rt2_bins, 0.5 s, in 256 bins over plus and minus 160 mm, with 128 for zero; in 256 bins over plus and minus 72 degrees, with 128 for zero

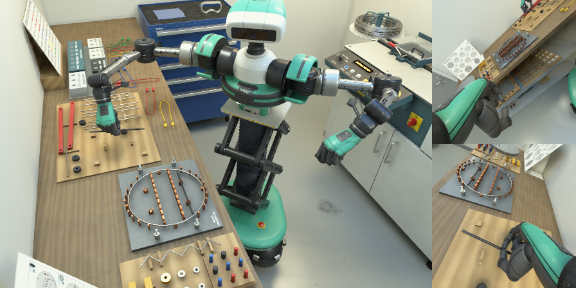R 478 -395 88, -30 6 -95, 82 53 -23, 0, tips 18 37 106, 19 52 108, 7 45 64, -10 41 57, -21 41 52. L 370 420 195, 1 0 -100, -68 73 -1, 5, tips 18 -32 106, 18 -61 108, 6 -44 74, -10 -41 66, -22 -39 59. Base. Camera 1314 505 965, -69 -37 -63, -48 88 1

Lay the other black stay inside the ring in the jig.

0 167 189 131 127 131 93 254 128 128 128 128 128 128 128 128 128 127 129 127 127 129 128 128 128 128 128 128 128 240 128 128 128 128 128 128 128 128 128 128 128 128 128 128 128 128 128 128
